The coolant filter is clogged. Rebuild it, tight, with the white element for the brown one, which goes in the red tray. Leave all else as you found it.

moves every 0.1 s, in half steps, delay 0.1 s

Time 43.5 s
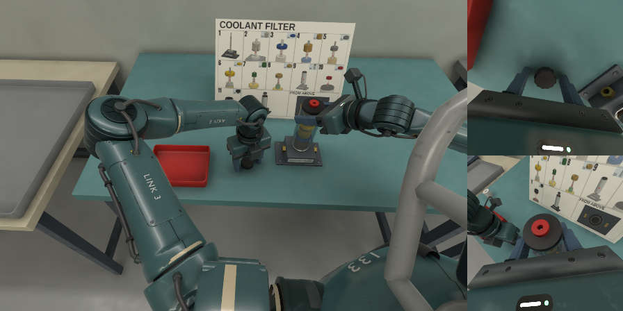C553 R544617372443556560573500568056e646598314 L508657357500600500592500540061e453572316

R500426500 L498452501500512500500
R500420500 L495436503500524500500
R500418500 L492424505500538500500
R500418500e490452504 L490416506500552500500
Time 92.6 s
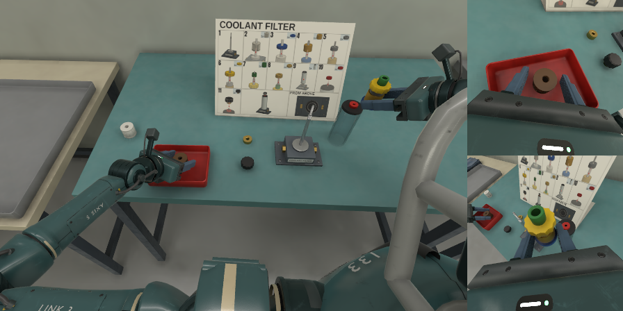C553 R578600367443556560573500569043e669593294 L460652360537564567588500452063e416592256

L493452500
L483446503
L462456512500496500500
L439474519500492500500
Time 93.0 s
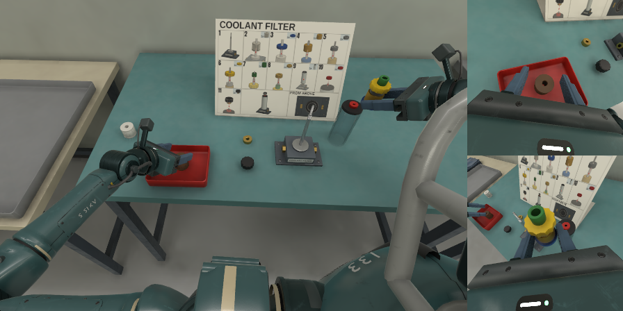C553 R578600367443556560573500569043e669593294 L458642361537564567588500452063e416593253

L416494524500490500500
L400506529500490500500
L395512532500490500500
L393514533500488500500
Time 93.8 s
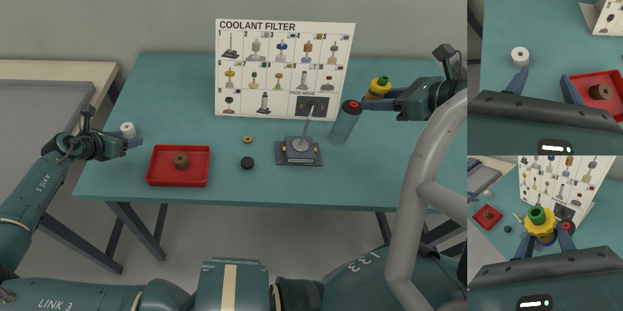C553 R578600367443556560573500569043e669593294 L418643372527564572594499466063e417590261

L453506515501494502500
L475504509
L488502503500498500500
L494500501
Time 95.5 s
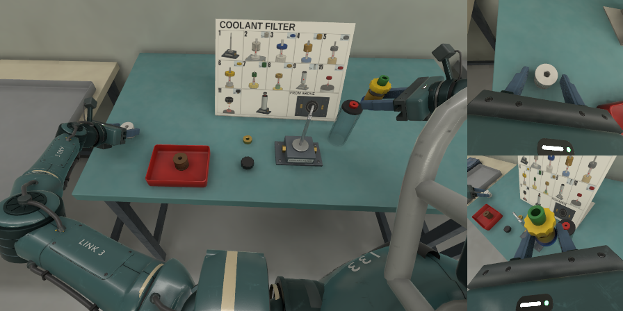C553 R578600367443556560573500569043e669593294 L411653391523564573595500470063e423591285

L500500504
hold
hold
L502500499500500500468
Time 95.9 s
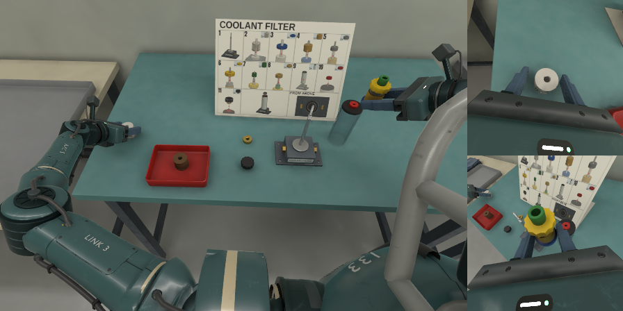C553 R578600367443556560573500569043e669593294 L411653393523564573595500470063e424591287

hold
L500500500
hold
hold
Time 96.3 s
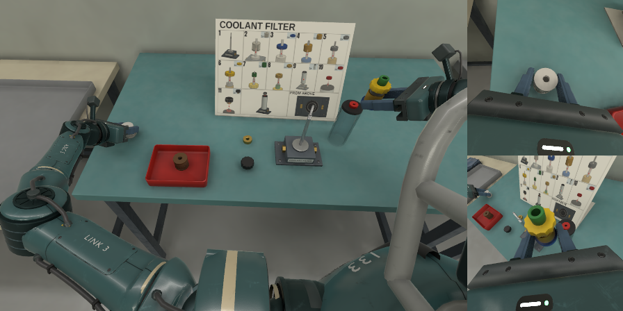C553 R578600367443556560573500569043e669593294 L411653393523564573595500470041e424591287

hold
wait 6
L500494500
L504484500
L516468495
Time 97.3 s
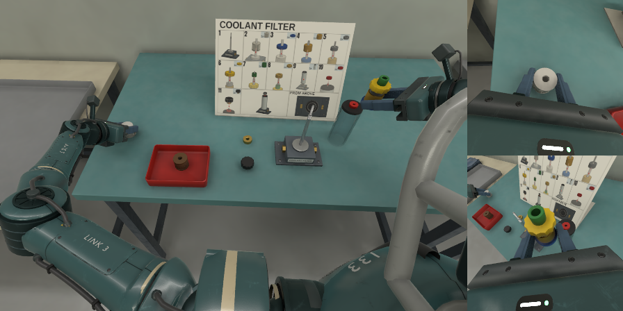C553 R578600367443556560573500569043e669593294 L411652393523564573595500470040e424591287

L530456488500502500500
L551446480500506500500
L570440476500508500500
L580438474500508500500
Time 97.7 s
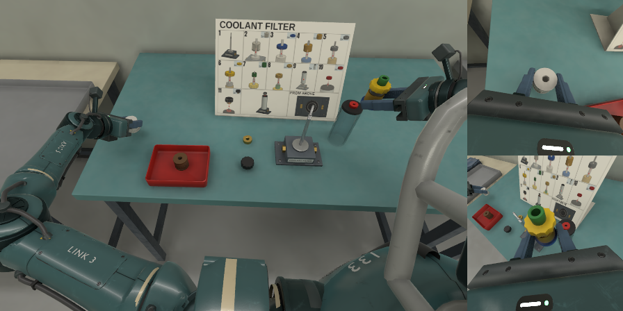C553 R578600367443556560573500569043e669593294 L420643390525564573595500468040e422586281

L587440474498510501500
L593446475498510501500
L597454478499508498500
L601458480499508498500
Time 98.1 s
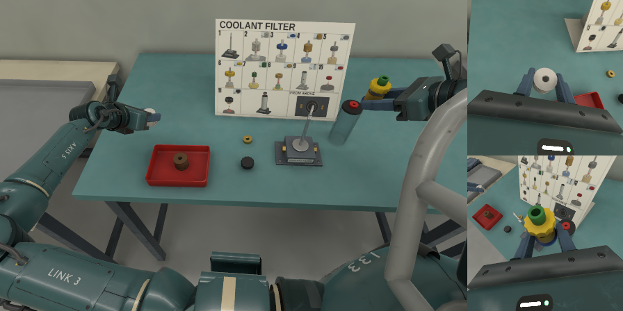C553 R578600367443556560573500569043e669593294 L439630385529565571592500461040e419584272

L602462482500510500500
L604464482500510500500
L605464484500510500500
L604462485500508500500
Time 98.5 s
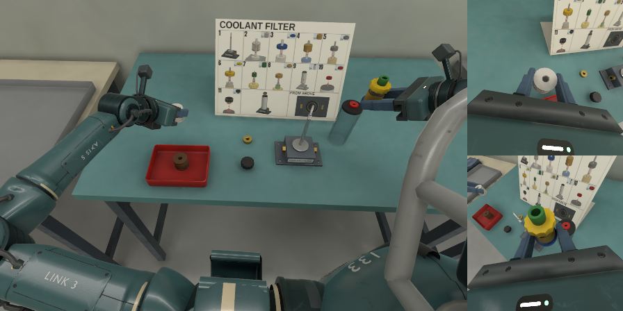C553 R578600367443556560573500569043e669593294 L462622381534564568590500455040e419583272

L604464485500508500500
L604464482499510498500
L604464482499510498500
L604464482500508500500e524460542
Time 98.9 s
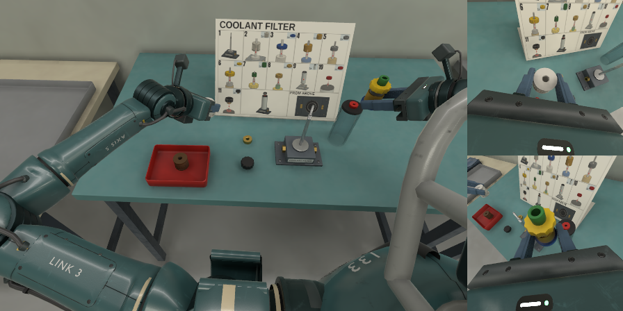C553 R578600367443556560573500569043e669593294 L485614377539564566586500449040e421578278

L604464485500508500500e527456544
L604464485500510500500e534454547
L604466485500510500500e539454548
L605470484500508500500e546454551
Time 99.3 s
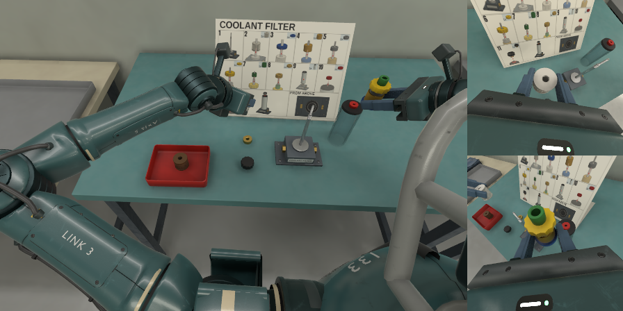C553 R578600367443556560573500569043e669593294 L507606374543565563583500444040e427569288

L606476488500508500500e552456553
L609482494502510499500e561460556
L608488496502510499500e567464555
L599490497500508500500
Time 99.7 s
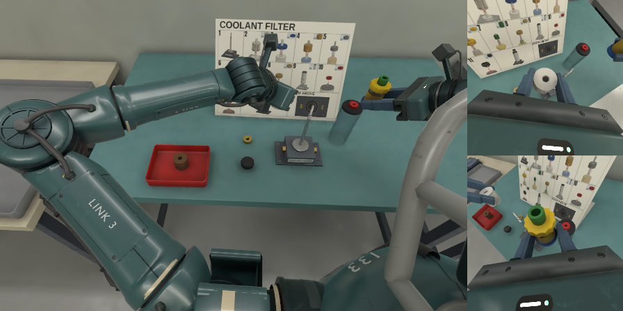C553 R578600367443556560573500569043e669593294 L531601372547564561579500439040e439559299

L588494497499506498500
L564494498499506498500
L541496498
L521498499
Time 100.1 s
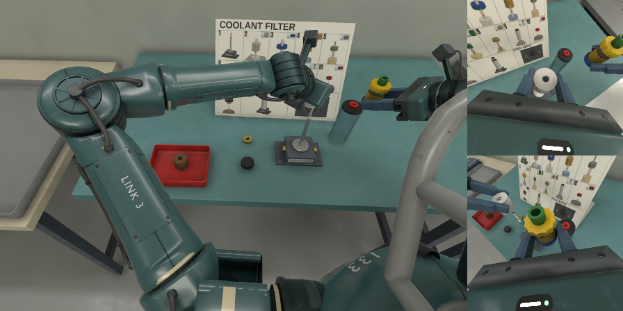C553 R578600367443556560573500569043e669593294 L547600372549565558576500435040e452555309

L507500500
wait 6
L499500498
hold
hold
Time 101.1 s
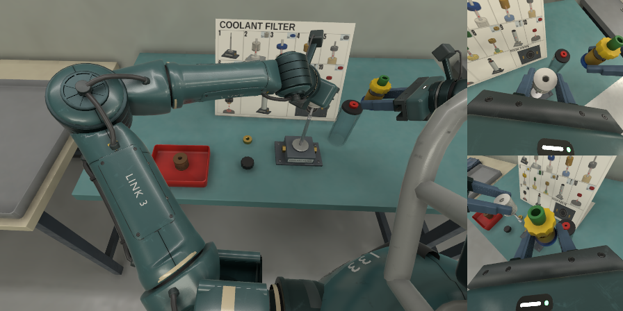C553 R578600367443556560573500569043e669593294 L550600372550565558576499435040e454554310

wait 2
L500504500
L500510500
L499514498
L499518498e501502502
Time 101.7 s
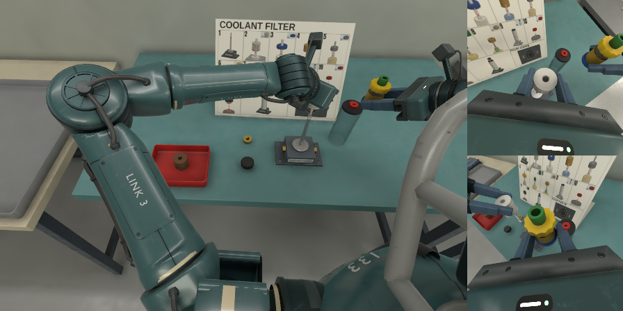C553 R578600367443556560573500569043e669593294 L550601372550565558576500435040e454555310

L500524500e502504503
L502530499e501510506
L500534500e501514509
L500536500e499516510
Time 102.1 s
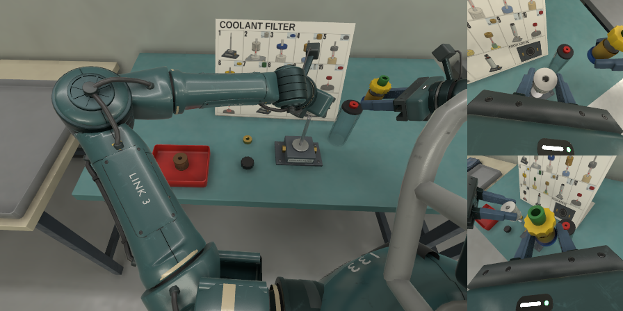C553 R578600367443556560573500569043e669593294 L550606372550565558576500435040e454556311

L500536500e499518510
L500542500e499522510
L499550498500500500500e500524512
L499548498
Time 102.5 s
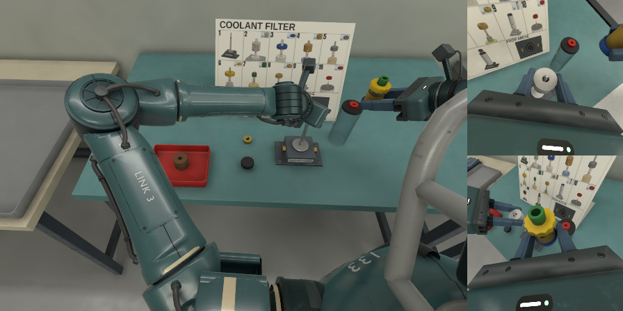C553 R578601367443556560573500569043e669593294 L550616372550564558576500435040e454560313

L499548498
L499550498
L497550499
L497550499
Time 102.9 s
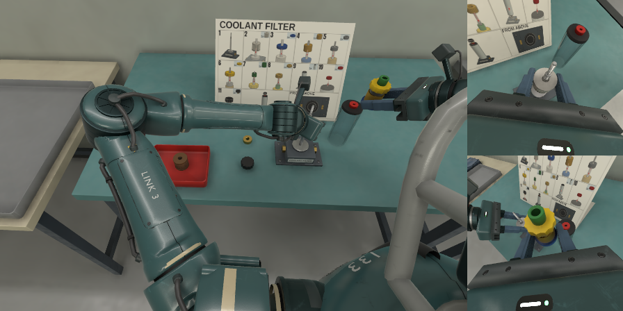C553 R578600367443556560573500569043e669593294 L550626372550564558576500435040e454567316

L499548498e504528510
L499546498
L499542498
L497532499
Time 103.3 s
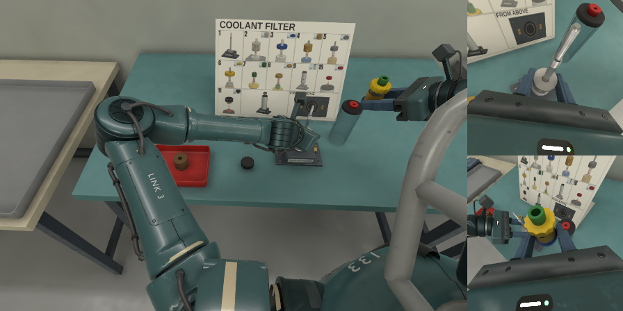C553 R578600367443556560573500569043e669593294 L550637372550564558576500435040e455574318

L497522499
L500514500
L498508501
hold
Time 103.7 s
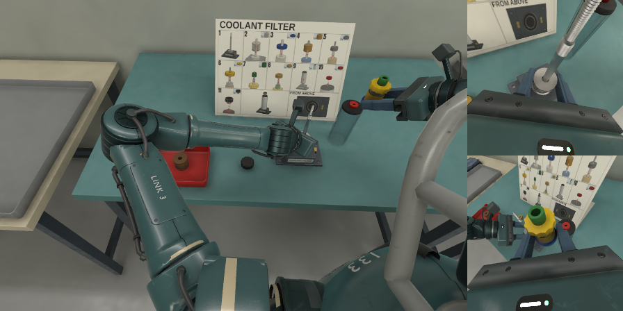C553 R578600367443556560573500569043e669593294 L550641372550564558576500435040e455579319

L497504499
hold
hold
L498504501498500501524
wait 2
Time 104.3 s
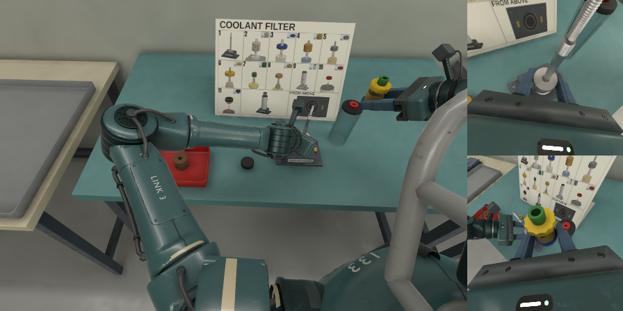C553 R578600367443556560573500569043e669593294 L549642372550565558576500435046e455579319

hold
hold
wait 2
L499500498
L497498495
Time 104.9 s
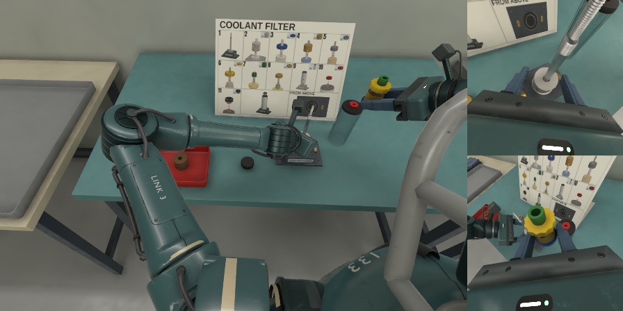C553 R578600367443556560573500569043e669593294 L549642372550565558576500435064e455579319

L491496489
L485492483500498500500
L476490477500496500500
R497500499 L467486478497490502500e477482481
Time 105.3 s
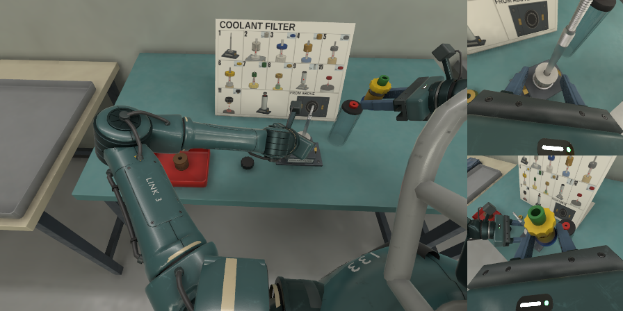C553 R578600367443556560573500569043e669593294 L547641369550565558576500435064e453578318

R493500500 L461480482492480505500
R487498501e494490509 L456472490488470507500
R478498502 L454468498482460509500
R464498503 L452468511477452509487
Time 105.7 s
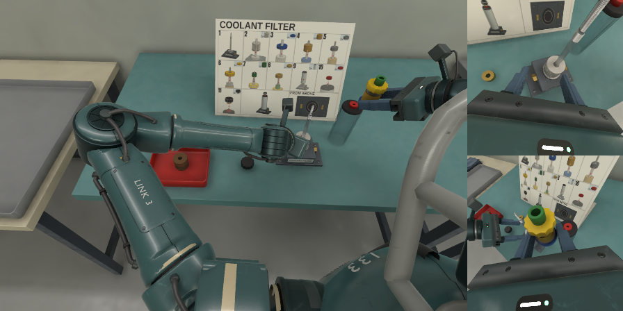C553 R576600367443556560573500569043e669592295 L538636366537570561586499450064e449574314

R454502505 L453472522475444509500e533456508
R447500505 L451476528472440508500
R442500505 L450480529471438506500
R438500506 L450490529471438502500
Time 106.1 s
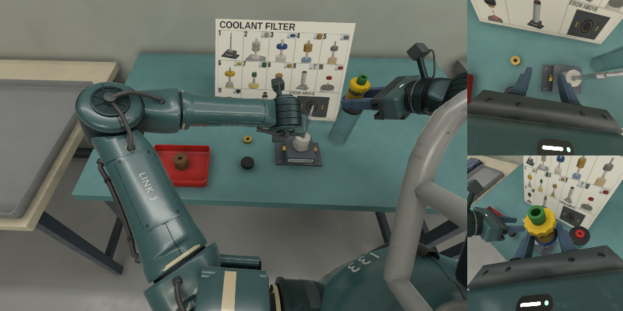C553 R565601368443556560573500569043e663592302 L528630371507583555599498490051e454565315

R436500507 L451504528470438497500
R442500505 L456516527471438495500
R450500503 L461526524473438491500
R460500504 L466536521474440488500e519520516
